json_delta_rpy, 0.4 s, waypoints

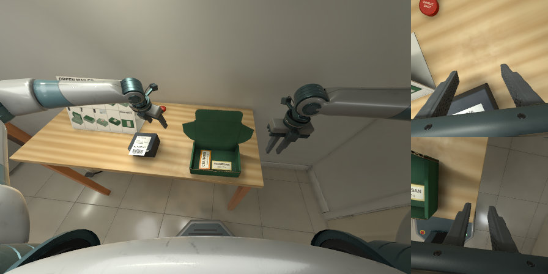R 446 -290 972, 0 0 -100, -8 -100 0, 32. L 633 253 941, 31 -1 -95, -35 -93 -10, 80. Base. Head 0 52. Camera 130 0 1470, 61 0 -79, 0 -100 0

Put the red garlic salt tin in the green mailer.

{"right": {"position": {"x": 0.2, "y": -0.4, "z": -0.5}}, "left": {"position": {"x": 154.4, "y": 39.4, "z": -29.0}, "rotation": {"roll": -7.1, "pitch": -8.2, "yaw": 16.7}}, "base": {"forward": 0.1, "left": 0.0, "turn_left": 0.0}, "head": {"pan": -0.1, "tilt": 0.0}}
